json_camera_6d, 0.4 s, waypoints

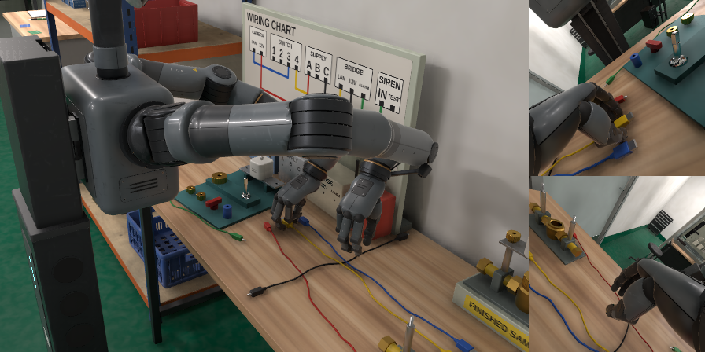R 197 139 1110, 2 91 42, -69 32 -65, 26, tips 17 25 124, 25 68 125, 6 68 125, -13 40 67. L 61 116 1400, -4 88 48, 83 -24 51, 25, tips 17 -26 124, 25 -68 125, 6 -68 124, -13 -40 67. Base. Camera 747, 2 -89 -45
{"right": {"position": [0.197, 0.139, 1.110], "rotation": [0.723, 0.280, -0.632, -0.691, 0.316, -0.650], "gripper": 0.026, "thumb": [0.017, 0.025, 0.124], "index": [0.025, 0.068, 0.125], "middle": [0.006, 0.068, 0.125], "ring": [-0.013, 0.040, 0.067]}, "left": {"position": [0.061, 0.116, 1.400], "rotation": [-0.563, -0.417, 0.713, 0.825, -0.244, 0.509], "gripper": 0.025, "thumb": [0.017, -0.026, 0.124], "index": [0.025, -0.068, 0.125], "middle": [0.006, -0.068, 0.124], "ring": [-0.013, -0.040, 0.067]}, "base": [0.000, 0.000, 0.000]}

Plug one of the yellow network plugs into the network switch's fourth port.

{"right": {"position": [0.198, 0.139, 1.111], "rotation": [0.723, 0.280, -0.632, -0.691, 0.315, -0.651], "gripper": 0.026, "thumb": [0.017, 0.025, 0.124], "index": [0.026, 0.067, 0.124], "middle": [0.006, 0.068, 0.125], "ring": [-0.013, 0.041, 0.067]}, "left": {"position": [0.061, 0.116, 1.401], "rotation": [-0.564, -0.417, 0.712, 0.825, -0.244, 0.510], "gripper": 0.011, "thumb": [0.017, -0.033, 0.124], "index": [0.024, -0.058, 0.125], "middle": [0.006, -0.061, 0.125], "ring": [-0.013, -0.040, 0.067]}, "base": [0.000, 0.000, 0.000]}
